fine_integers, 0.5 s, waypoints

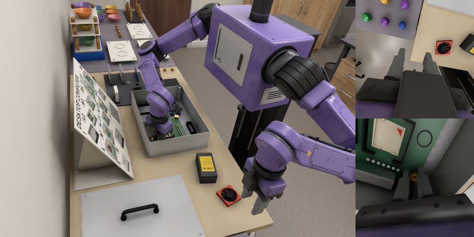R 383 10 28, 0 0 -100, -47 88 0, 16. L 279 419 170, 0 0 -100, -7 -100 0, 40. Base. Camera 652 685 740, -35 -70 -62, -92 39 8
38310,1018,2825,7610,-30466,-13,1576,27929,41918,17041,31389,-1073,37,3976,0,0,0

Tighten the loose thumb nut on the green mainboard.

38385,1135,2849,-2603,-31296,5,0,27986,41985,17008,31368,-1100,24,3976,1,0,-1
